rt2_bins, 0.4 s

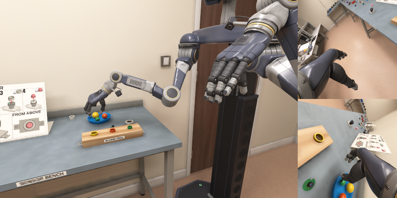R 631 -308 101, 8 -32 -94, 99 10 4, 44, tips 15 17 124, 24 76 125, 6 76 126, -10 40 66, -22 39 59. L 396 337 334, 0 0 -100, -100 0 0, 96, tips 15 12 123, 21 -106 124, 4 -106 125, -13 -107 122, -28 -104 102. Base. Camera 737 610 439, -41 -86 -29, -90 43 -2

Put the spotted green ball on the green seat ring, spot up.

0 120 95 129 110 115 89 136 128 128 128 128 128 128 128 128 128 128 128 128 128 128 128 128 128 128 128 128 128 0 128 128 128 128 128 128 128 128 128 128 128 128 128 128 128 128 128 128
